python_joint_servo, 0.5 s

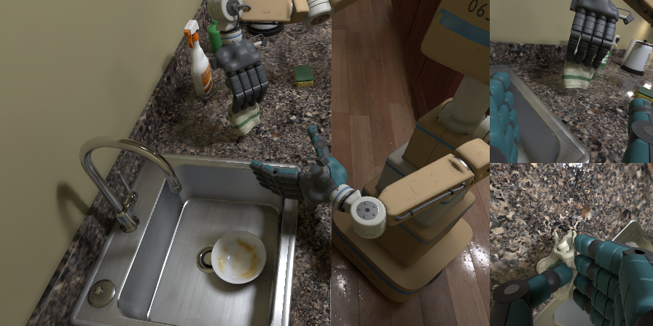R joints 32 43 77 -122 106 97, 563 -412 1013, 6 27 -96, 1 96 27, 0, tips 0 -12 176, 43 14 183, 14 14 183, -14 14 183, -43 14 183. L joints 45 -5 33 89 -74 -1, 592 -168 991, 0 -99 -11, -97 -2 23, 156, tips 0 97 180, 43 -93 183, 14 -93 183, -14 -93 183, -43 -93 183. Torso joints 630. Camera 974 258 1650, -32 -56 -77, -81 58 -8
right.servo_j([0.557, 0.752, 1.348, -2.131, 1.858, 1.688])
right.gripper.move(0.000)
right.move_thumb(0.000, -0.012, 0.176)
right.move_index(0.043, 0.014, 0.183)
right.move_middle(0.014, 0.014, 0.183)
right.move_ring(-0.014, 0.014, 0.183)
right.move_little(-0.043, 0.014, 0.183)
left.servo_j([0.780, -0.082, 0.582, 1.552, -1.297, -0.013])
left.gripper.move(0.156)
left.move_thumb(0.000, 0.097, 0.180)
left.move_index(0.043, -0.093, 0.183)
left.move_middle(0.014, -0.093, 0.183)
left.move_ring(-0.014, -0.093, 0.183)
left.move_little(-0.043, -0.093, 0.183)
torso.move(0.630)

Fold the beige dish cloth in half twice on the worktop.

right.servo_j([0.446, 0.828, 1.398, -1.923, 1.657, 1.968])
right.move_thumb(0.000, -0.001, 0.171)
right.move_index(0.043, 0.007, 0.180)
right.move_middle(0.014, 0.007, 0.180)
right.move_ring(-0.014, 0.007, 0.180)
right.move_little(-0.043, 0.007, 0.180)
left.servo_j([0.780, -0.081, 0.580, 1.553, -1.297, -0.014])
